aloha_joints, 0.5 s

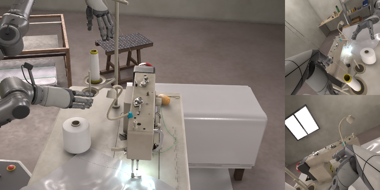R joints 75 21 -52 86 -98 42 -114, 528 270 263, -43 76 -48, 88 48 -3, 104, tips 9 -10 133, 25 112 135, 6 113 135, -11 113 131. L joints 60 147 -57 113 -45 57 167, 343 503 375, 0 0 -100, -100 0 0, 104, tips 9 10 133, 25 -112 135, 6 -113 135, -11 -113 131. Torso joints 581. Camera 1454 -293 936, -61 59 -53, 67 74 5
[1.048, 2.566, -1.000, 1.976, -0.786, 1.000, 2.923, 1.00, 0.009, 0.010, 0.133, 0.025, -0.112, 0.135, 0.006, -0.113, 0.135, -0.011, -0.113, 0.131, 1.315, 0.367, -0.908, 1.509, -1.712, 0.731, -1.982, 1.00, 0.009, -0.010, 0.133, 0.025, 0.112, 0.135, 0.006, 0.113, 0.135, -0.011, 0.113, 0.131, 0.581]

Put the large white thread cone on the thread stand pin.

[1.048, 2.566, -1.000, 1.976, -0.786, 1.000, 2.923, 1.00, 0.009, 0.010, 0.133, 0.025, -0.112, 0.135, 0.006, -0.113, 0.135, -0.011, -0.113, 0.131, 1.081, 0.289, -0.927, 1.472, -1.610, 0.572, -2.274, 1.00, 0.009, -0.010, 0.133, 0.025, 0.112, 0.135, 0.007, 0.113, 0.135, -0.011, 0.113, 0.131, 0.581]
